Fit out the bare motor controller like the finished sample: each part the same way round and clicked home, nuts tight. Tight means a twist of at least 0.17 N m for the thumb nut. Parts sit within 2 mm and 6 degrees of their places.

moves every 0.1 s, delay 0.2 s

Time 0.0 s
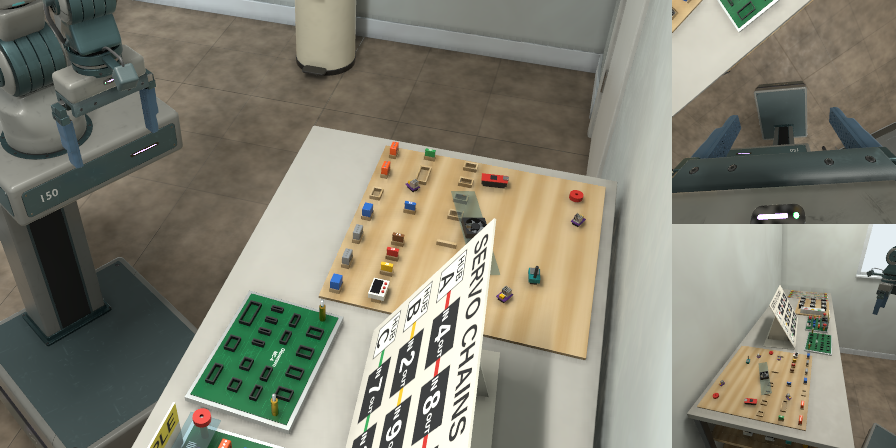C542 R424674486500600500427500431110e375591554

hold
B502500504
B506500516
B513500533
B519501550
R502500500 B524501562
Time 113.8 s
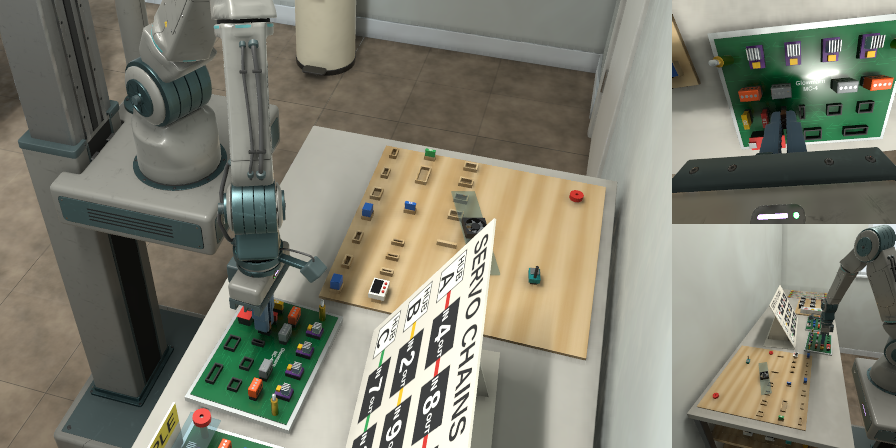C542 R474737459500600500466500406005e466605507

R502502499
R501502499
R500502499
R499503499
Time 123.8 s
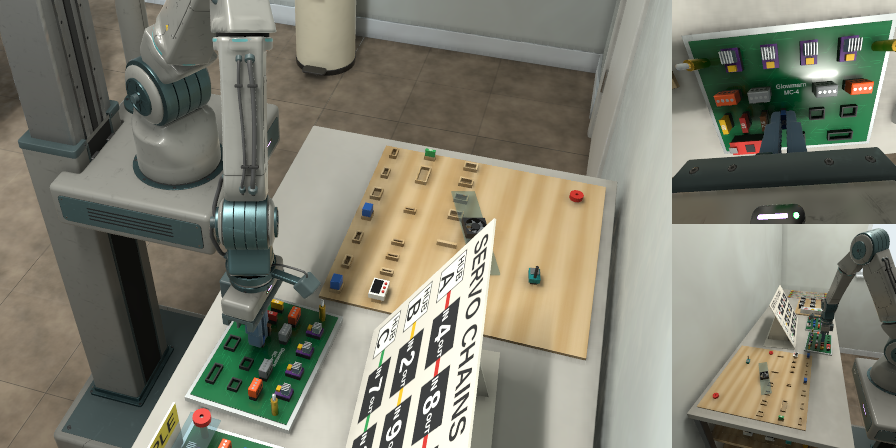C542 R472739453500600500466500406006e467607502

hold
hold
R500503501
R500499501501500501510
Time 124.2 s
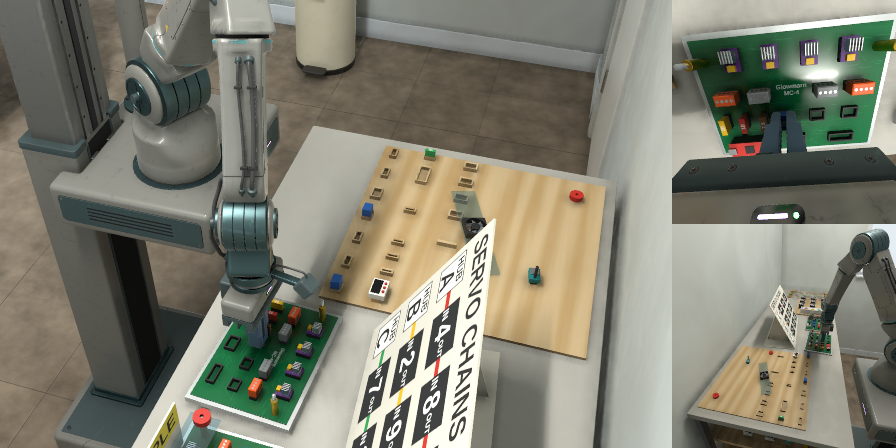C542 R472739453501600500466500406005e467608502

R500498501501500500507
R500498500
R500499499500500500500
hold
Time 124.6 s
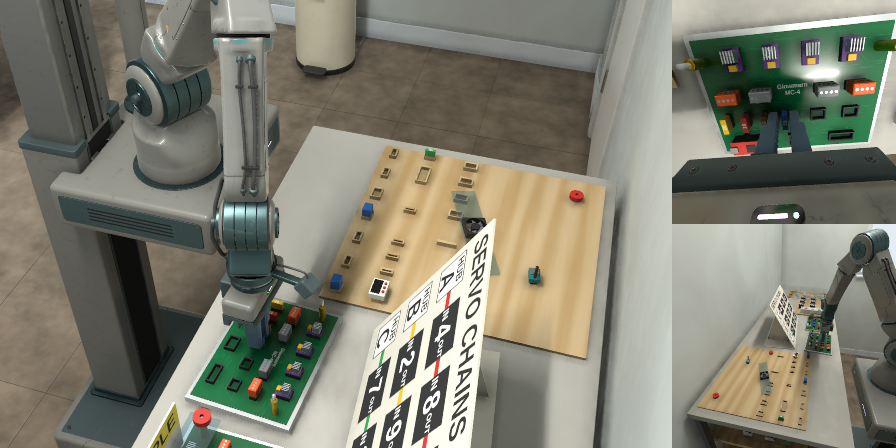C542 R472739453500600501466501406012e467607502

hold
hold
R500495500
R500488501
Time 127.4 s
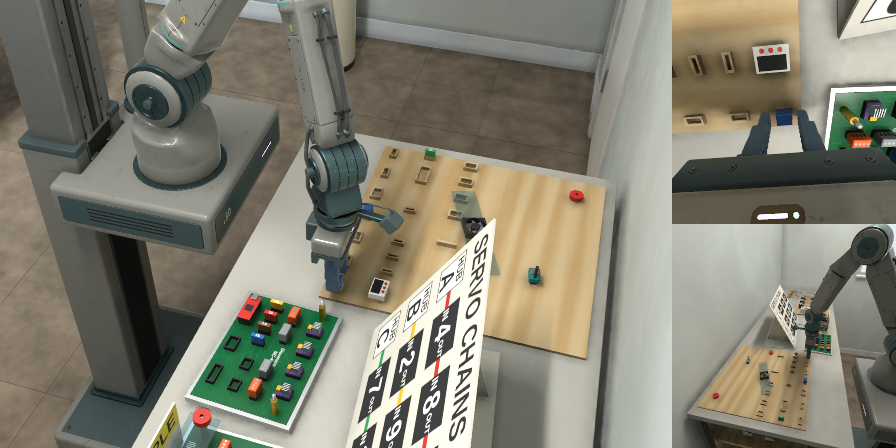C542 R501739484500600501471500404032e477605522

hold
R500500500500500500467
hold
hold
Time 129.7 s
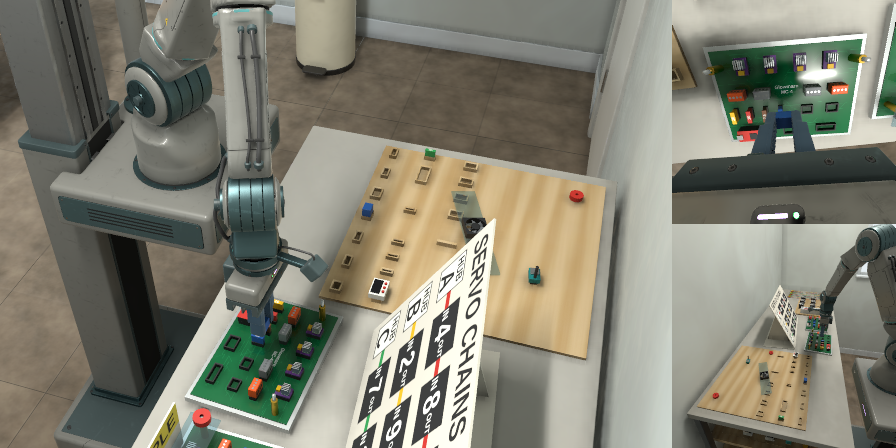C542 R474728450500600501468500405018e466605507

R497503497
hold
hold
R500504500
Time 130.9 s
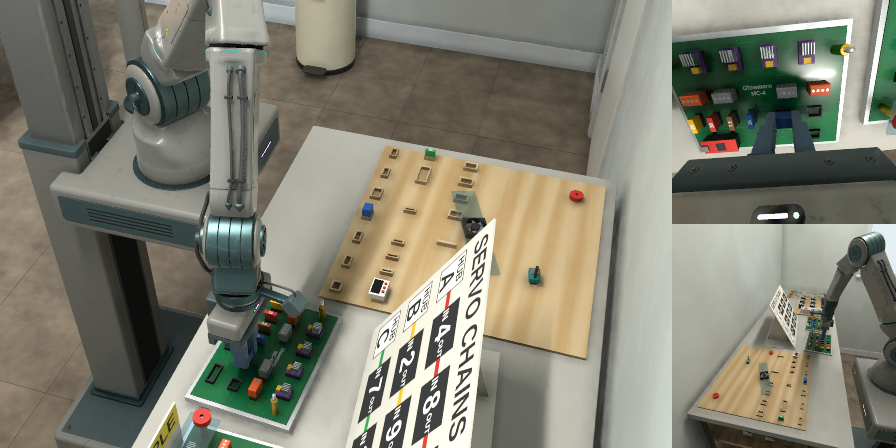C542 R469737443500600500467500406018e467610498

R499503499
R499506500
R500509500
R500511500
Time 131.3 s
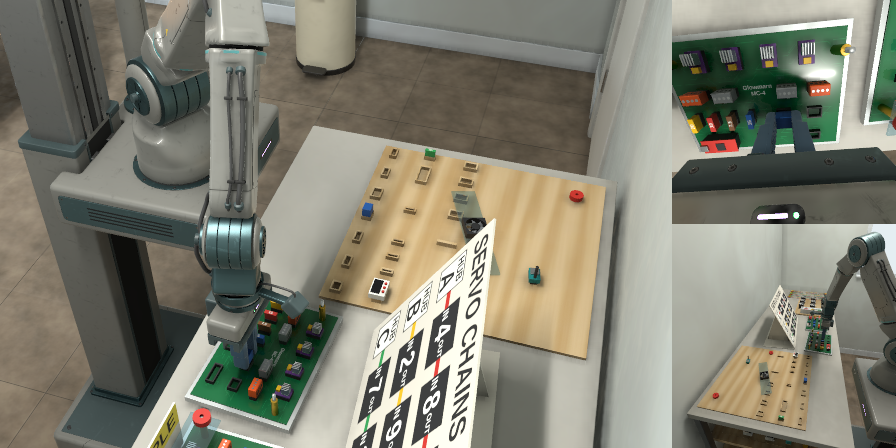C542 R469737443500600501467501406018e467610498

R500513500
hold
hold
R500504500
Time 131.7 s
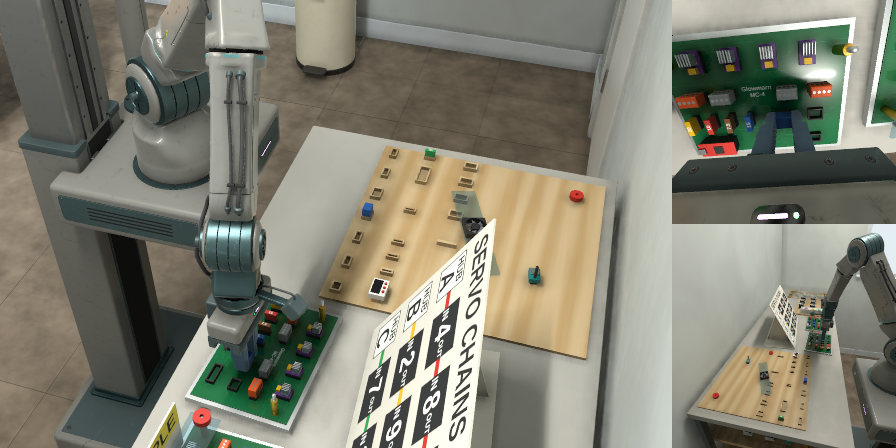C542 R469739443500600500467500406018e467611497

R500499500500500500510
R500498500500500500507
hold
hold
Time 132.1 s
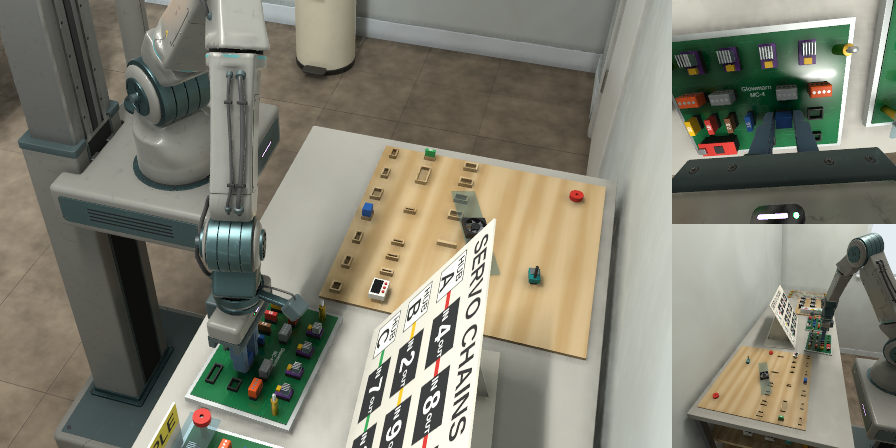C542 R469738443500600501466501406028e467611497

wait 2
R500495500
R501488501
R503477503500497500500
R507469508500493500515
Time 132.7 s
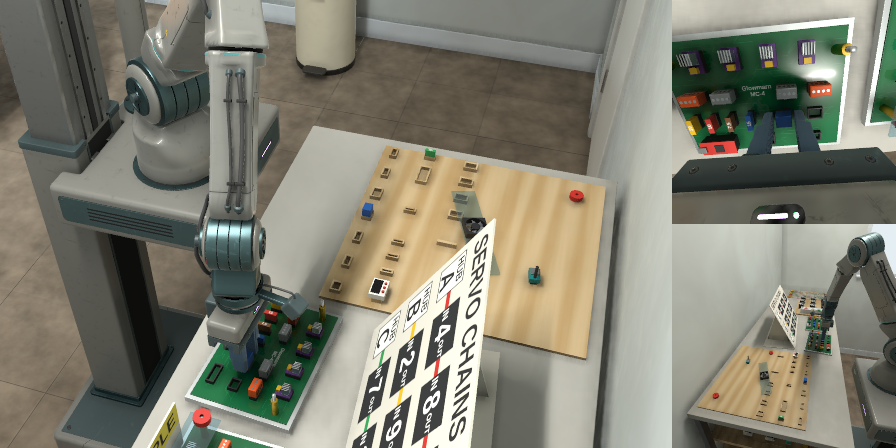C542 R468738443500600501467501406025e467610498

R517472518500482500500
R528481529500471500500
R538491538500461500500e499488526
R543497542500455500500
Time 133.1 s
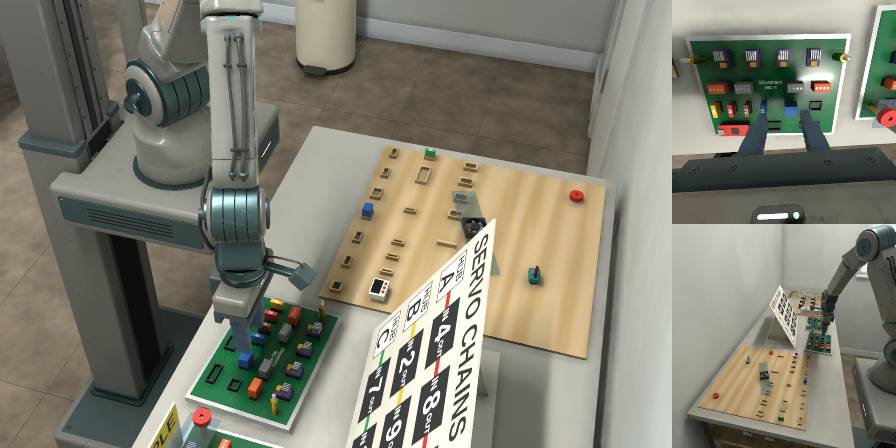C542 R472727447500600500478500402040e463604506

R547500542500453500500
R550501539500453500500
R553504535500453500500
R554509532500454500500
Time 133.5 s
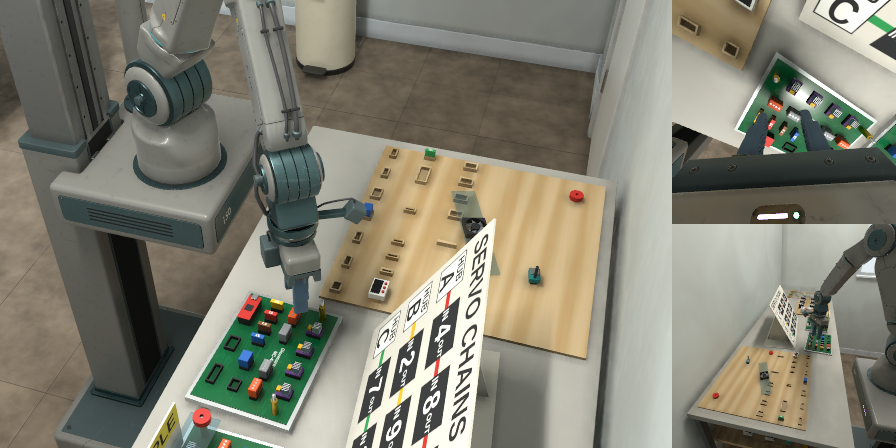C542 R489725463500600500538500408040e463600516

R549516528501458500500
R542520523501465500500
R528517515500477500500
R515510508500488499500
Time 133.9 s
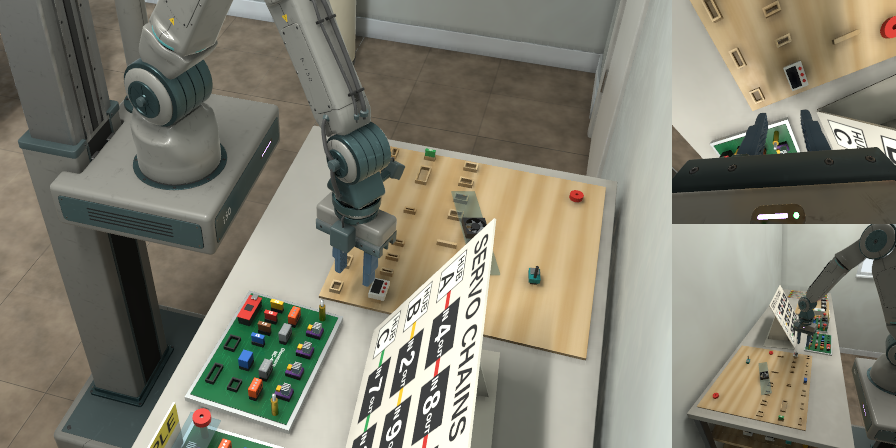C542 R510728477500600500587501450040e470602517

R505504503500495499500
hold
hold
hold
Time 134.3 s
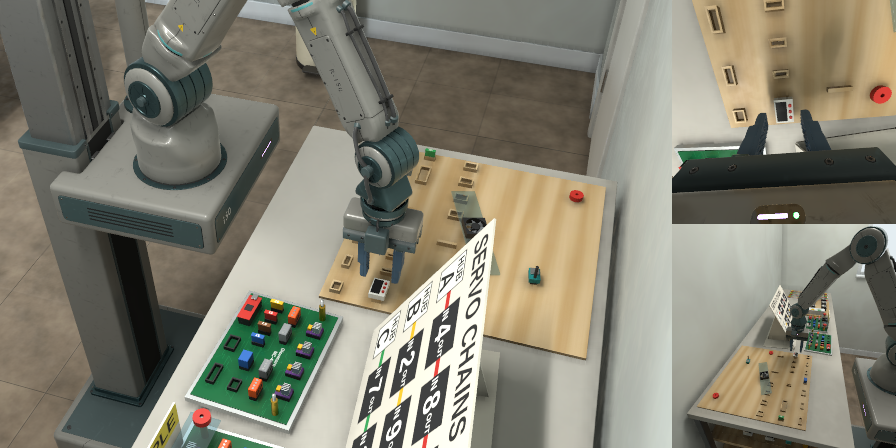C542 R518733481500600500596500471040e475606515

R499503499
R499508499
R500514499
R500516500
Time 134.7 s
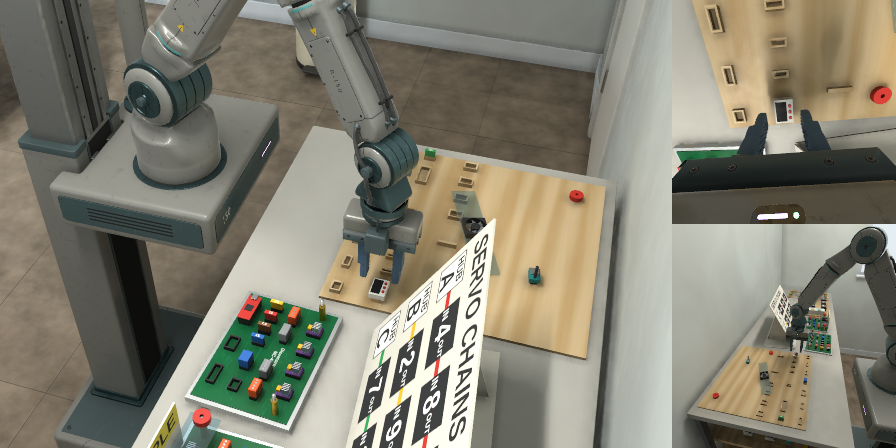C542 R518733481500600500596500471040e475606515

R500514499
R499510500
R500505500
R500502500
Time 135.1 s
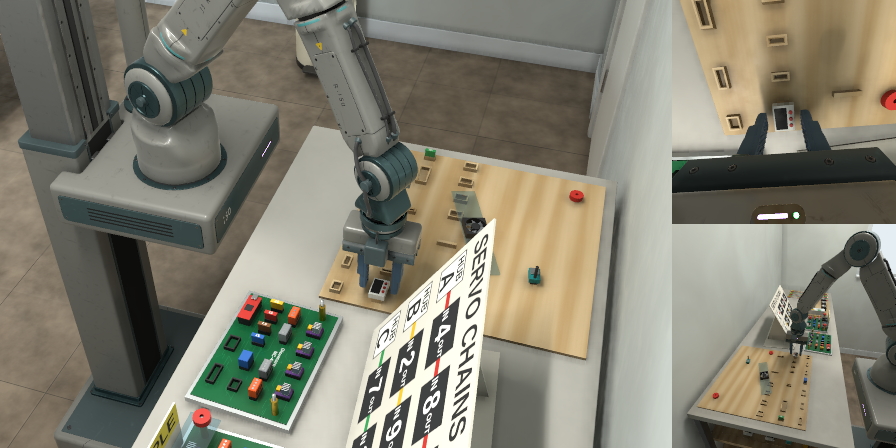C542 R518739481500600501596500471040e478609512

hold
R500500500500500500460
hold
hold
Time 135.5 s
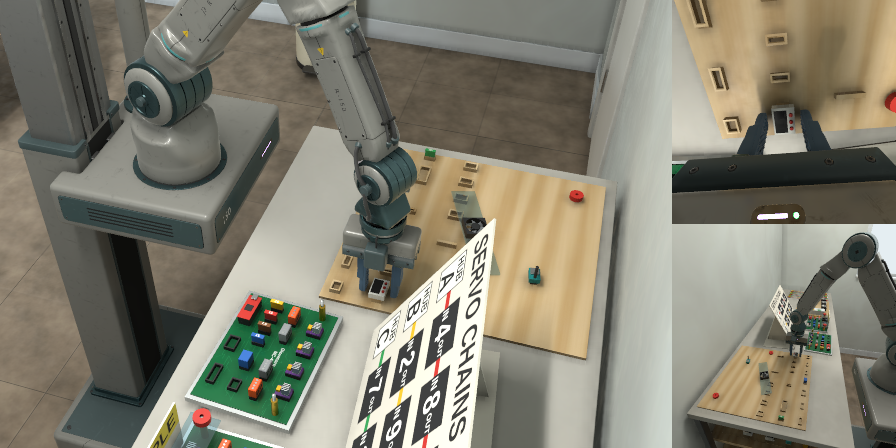C542 R518741481500600500596500471040e479609512

hold
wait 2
R500495500
R499488500500501500500
R497476500500503500500
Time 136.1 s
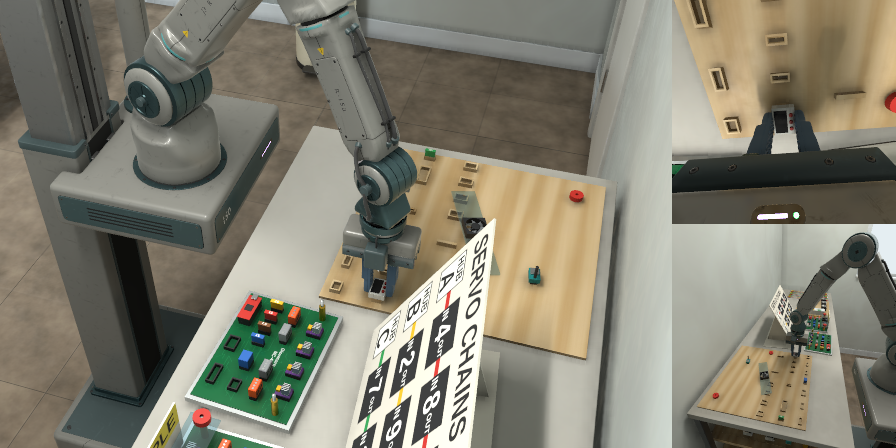C542 R518741481500600500596500471025e479609512

R494467501500507500500
R486466500500517500500
R478471497500528500500
R472482490500538500500e485490514
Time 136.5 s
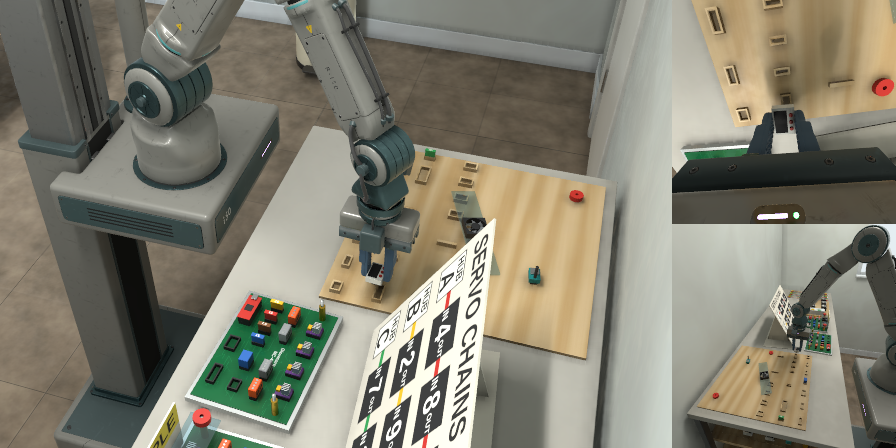C542 R516730481500600500593500464025e474605516

R470492483500543500500
R469499479501545501500
R469500477501545501500
R470500477500545500500
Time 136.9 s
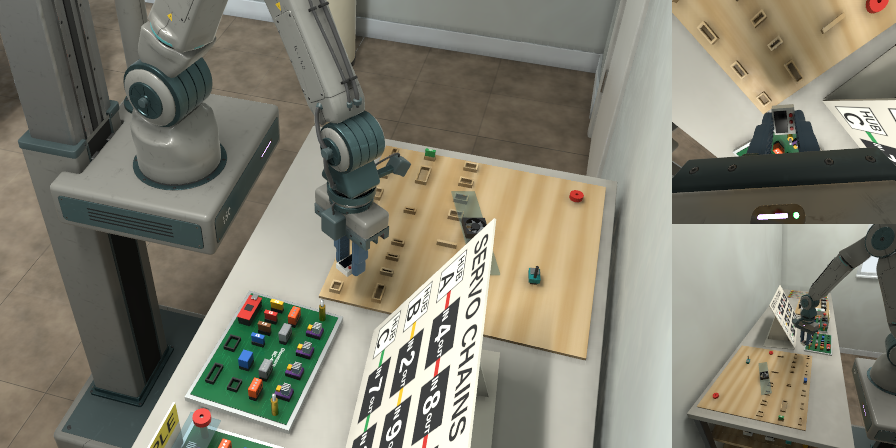C542 R505724476500600500561500421025e467600521

R471500478499545500500
R471500477500545500500
R470500476500545500500
R470500476500545500500
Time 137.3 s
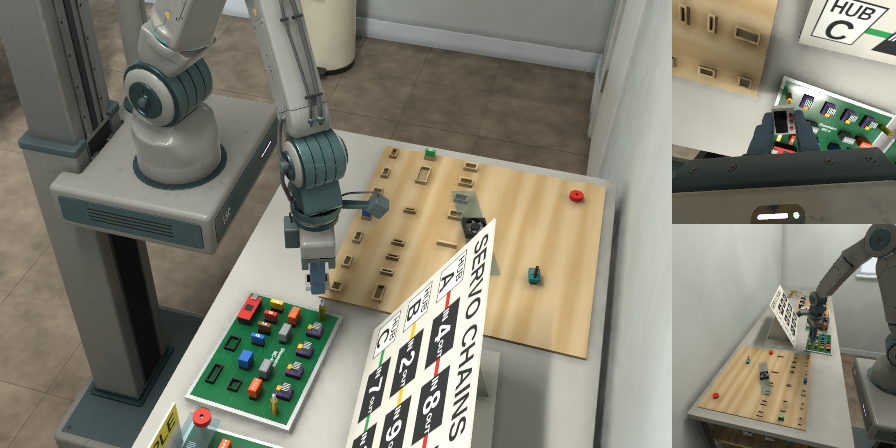C542 R492724467500600500500500400025e466600520

R471500477500545501500
R471500477500545501500e509506493
R471500477500545500500e510507492
R471501477499545500500
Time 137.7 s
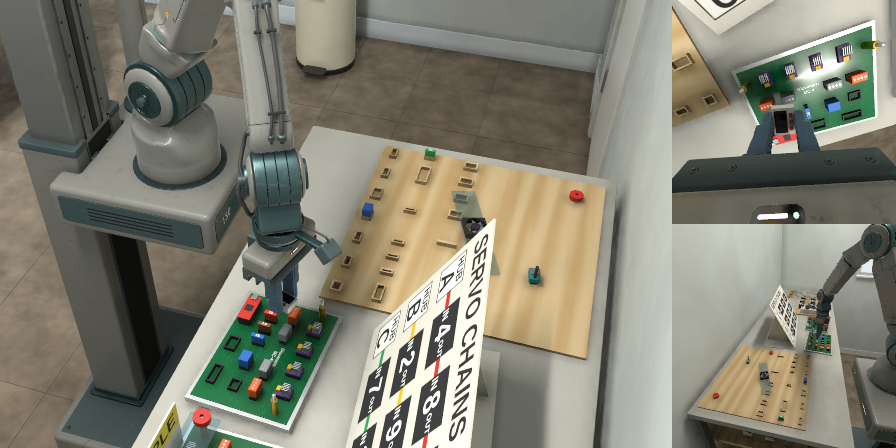C542 R480724457500600501439500421025e466601516

R471503477499545500500
R471510476500545500500
R472516476500544500500
R475522479500540500500
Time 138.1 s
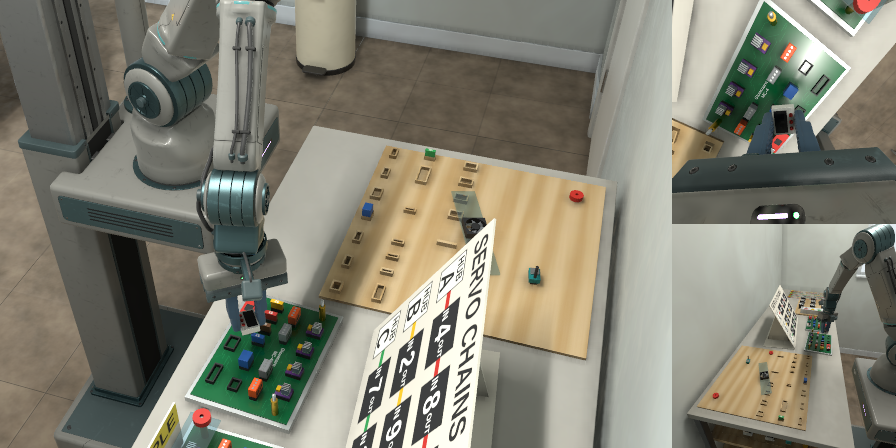C542 R468725447500600500403500474025e470605512

R479523483499534500500
R485518489499522500500
R492510494500511500500
R498504498500504500500
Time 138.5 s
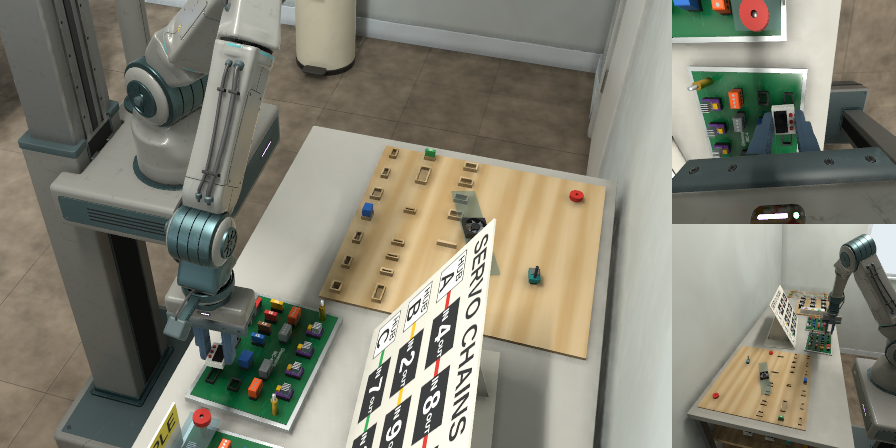C542 R458734439500600500404500528025e475613501

R500501500
hold
hold
R500504501
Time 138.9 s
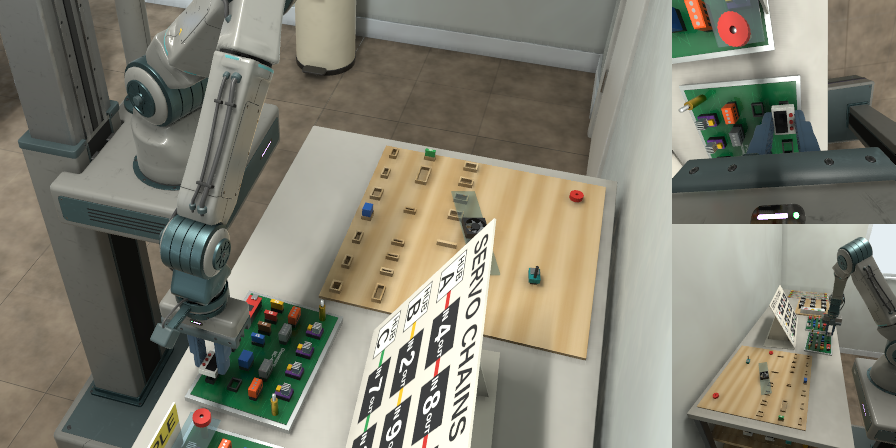C542 R457735438500600500406500533025e476615498

R500508502
R501507502501501500500
R502504501
R501502499
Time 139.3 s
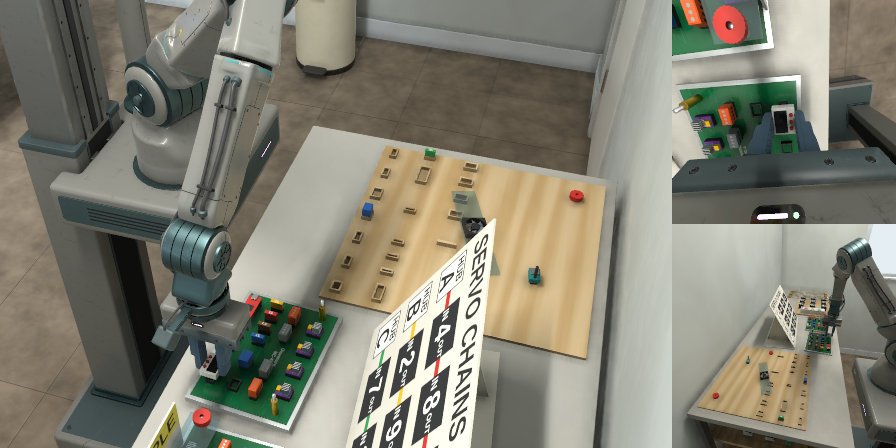C542 R457737439500600500406500533025e476615497

R501502498
R499502498
hold
R499502500
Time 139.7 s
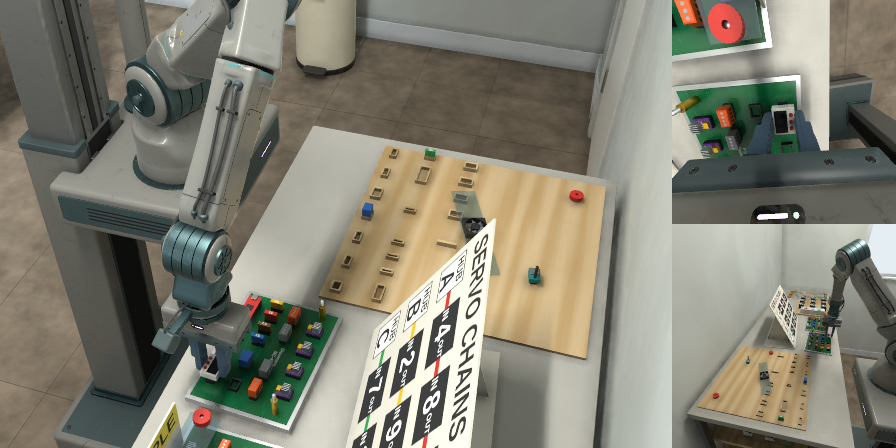C542 R457738439499600501406499534025e477616496

R499502501
R500505501
R500508500500500500500
R500511500
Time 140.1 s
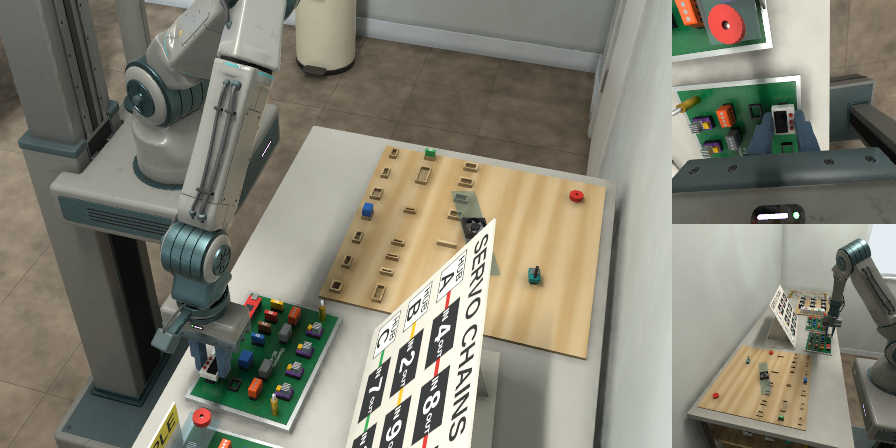C542 R457738439500600501406500534025e477616496

R500512500
R500510500
hold
hold
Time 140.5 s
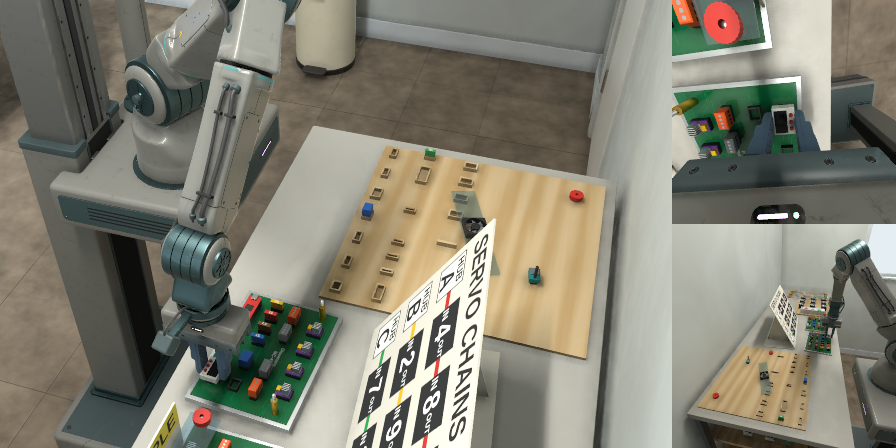C542 R457739439500600500406500534025e477617495

R500503500
R500498500500500500510
R500497500500500500507
hold
hold
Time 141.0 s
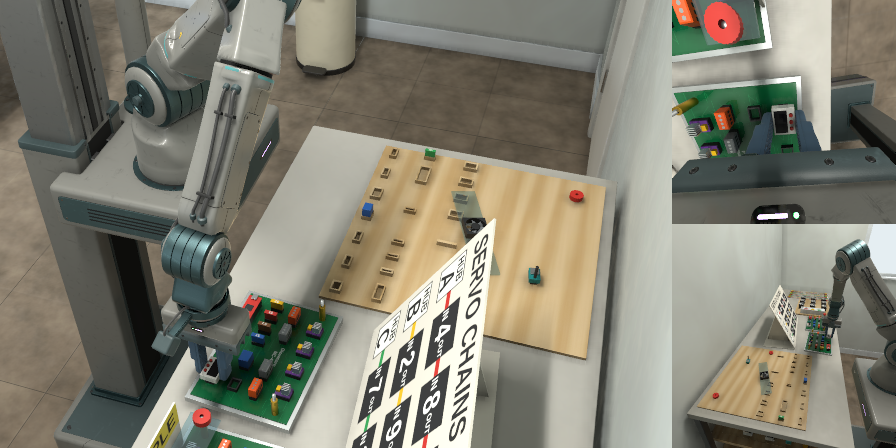C542 R457739438500600500406500534033e476617496

hold
hold
R500494500e502499504
R501488501
R503482504
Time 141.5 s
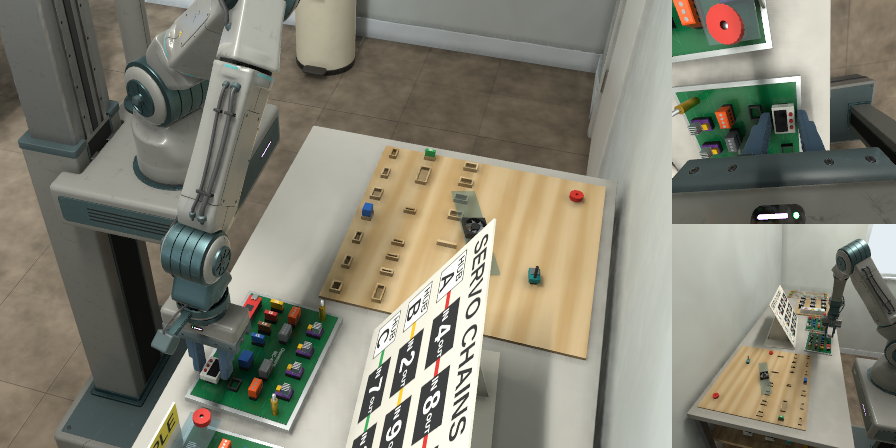C542 R457738439500600500406500534032e476616496

R506481509500499500497
R513487521
R523495535
R530499547
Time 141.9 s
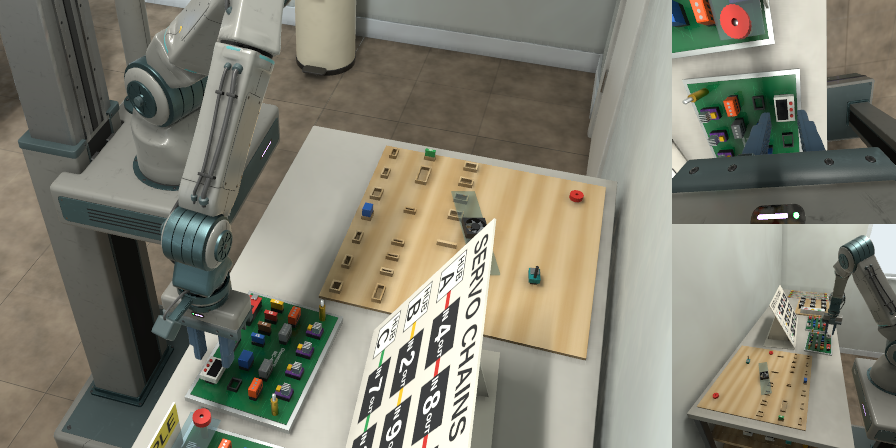C542 R458732440500600500406500533029e476613501

R534500553500499500500
R536500555
R536500556e502489542
R536500556501499500500e501491542
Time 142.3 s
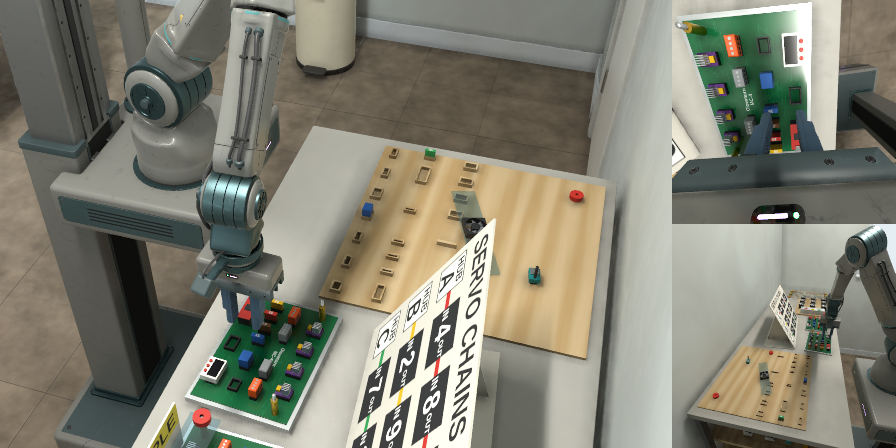C542 R470731458500600500405500533029e477606516

R536500556e498492540
R536500555e495493539
R536500556500499499500e495495538
R536500556
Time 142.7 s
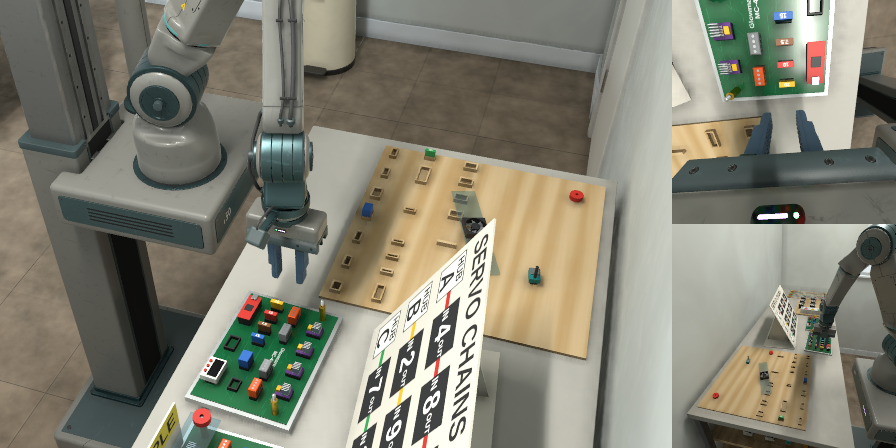C542 R484731481500600500405500532029e477602534

R536500556501499500500
R536500556501499500500
R535500555
R532500549
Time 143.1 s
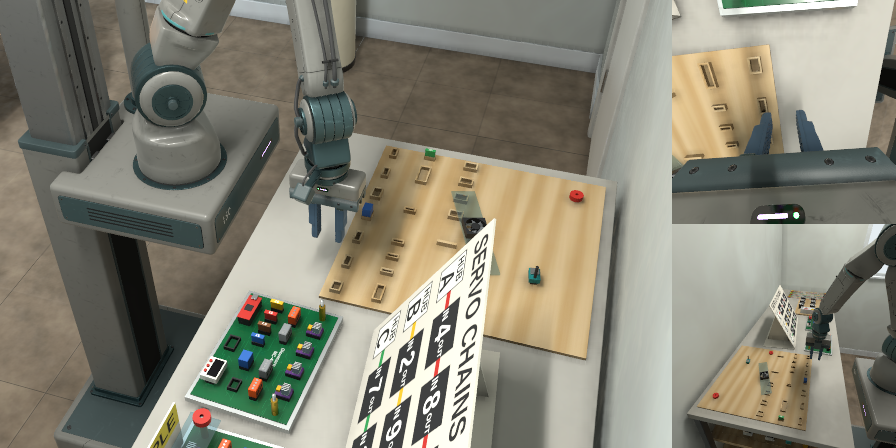C542 R499731504500600500405500531029e475601549

R527502541501499499500
R518503527
R509503514
R503502505
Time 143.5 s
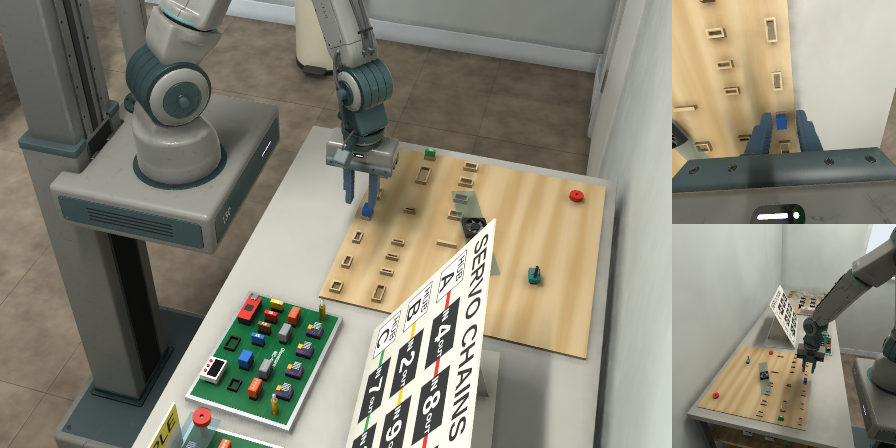C542 R511731522500600500405500530029e475602562

hold
hold
hold
hold
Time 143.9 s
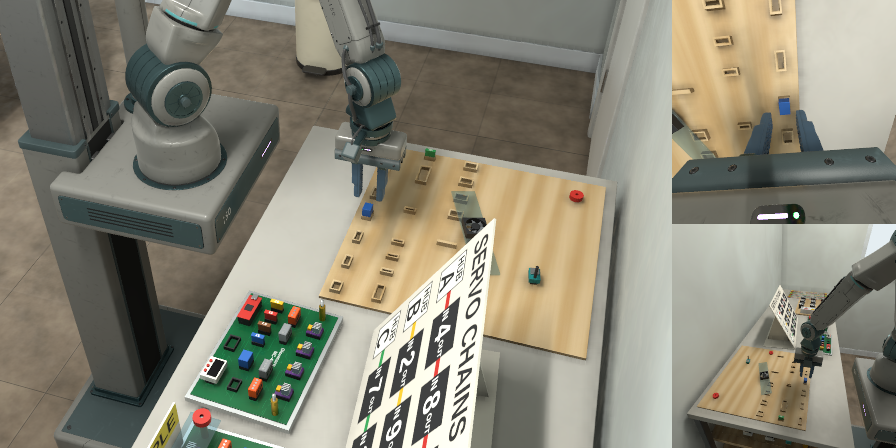C542 R514732528500600501404500529029e475603564

R499504499
R499509499500500501500
R499514499
R500517499
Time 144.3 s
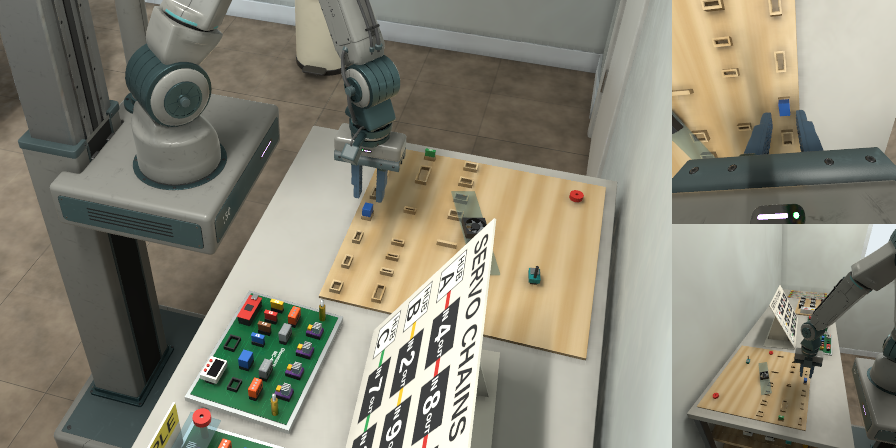C542 R514733528500600501404500529029e476603563

R499516499
R499512499
R499506500499500500500
hold
